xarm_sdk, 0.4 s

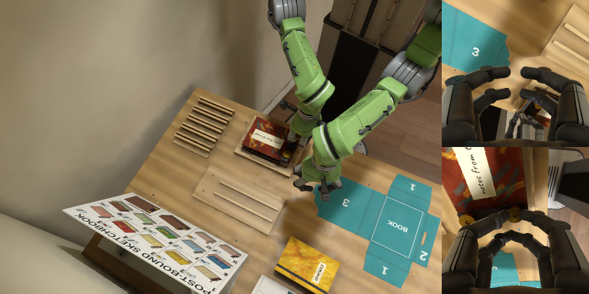R 295 44 66, 0 -1 -100, -100 -8 0, 10, tips 19 -13 145, 18 13 145, -18 -1 141, -18 -6 146. L 416 166 118, 0 0 -100, 61 -79 0, 12, tips 18 14 131, 18 -14 131, -18 -14 131, -18 14 131. Base. Camera 779 252 1014, -28 -36 -89, -66 75 -9
right.set_servo_cartesian([294.7, 44.0, 65.9, 180.0, -0.5, -85.2])
right.set_gripper_position(68)
right.move_thumb(18.7, -13.4, 145.2)
right.move_index(18.4, 12.6, 144.7)
right.move_middle(-18.4, -1.3, 141.1)
right.move_ring(-18.4, -6.5, 145.8)
left.set_servo_cartesian([416.0, 165.6, 117.9, -179.9, -0.1, 37.7])
left.set_gripper_position(81)
left.move_thumb(18.4, 13.9, 130.7)
left.move_index(18.4, -14.2, 130.8)
left.move_middle(-18.4, -14.0, 130.8)
left.move_ring(-18.4, 14.3, 130.7)
base.move(0.0, 0.0, 0.0)

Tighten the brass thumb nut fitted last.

right.set_servo_cartesian([300.1, 43.1, 65.8, 179.7, -0.2, -99.2])
right.set_gripper_position(0)
right.move_thumb(18.6, 10.3, 132.6)
right.move_index(18.4, -20.8, 124.6)
right.move_middle(-18.4, -27.6, 123.3)
right.move_ring(-18.4, 29.4, 121.1)
left.set_servo_cartesian([416.0, 165.6, 117.9, -179.8, -0.1, 37.7])
left.set_gripper_position(80)
left.move_thumb(18.4, 14.1, 130.7)
left.move_index(18.4, -14.6, 131.0)
left.move_middle(-18.4, -14.3, 130.7)
left.move_ring(-18.4, 14.2, 130.8)
